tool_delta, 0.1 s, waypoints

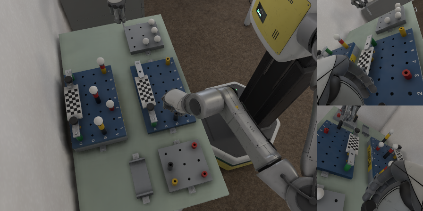R -154 785 832, 0 100 1, -12 1 -99, 22, tips 15 31 134, 25 67 135, 7 72 136, -11 45 64. L 64 843 421, 1 100 0, 73 -1 -68, 31, tips 15 -27 135, 25 -74 136, 6 -74 135, -11 -43 70. Base. Camera 946, 0 89 46, 100 0 0

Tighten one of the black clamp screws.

R504530490500500470486t500506499i500499500m500497500r500500501 L497496485501500482510t499505500i501495500m500494500r500500502 B499500501
